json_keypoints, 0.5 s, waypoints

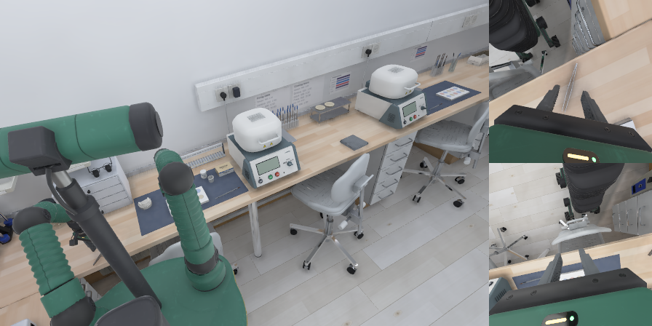R 402 -197 252, 0 0 -100, -1 100 0, 40. L 541 233 36, 0 0 -100, 62 78 0, 51. Base. Camera -474 -185 1115, 72 -27 -63, -42 -90 -10
{"right": {"points": [402.9, -196.8, 372.1, 402.7, -227.0, 252.2, 402.2, -167.0, 252.1]}, "left": {"points": [541.1, 232.7, 155.7, 563.1, 260.8, 35.7, 518.7, 205.1, 35.6]}, "base": [0.0, 0.0, 0.000]}

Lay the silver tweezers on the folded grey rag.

{"right": {"points": [402.2, -196.7, 372.4, 402.1, -226.9, 252.4, 401.6, -167.0, 252.3]}, "left": {"points": [539.2, 233.8, 133.7, 556.5, 255.3, 13.7, 521.1, 212.9, 13.7]}, "base": [0.2, 0.2, 0.000]}
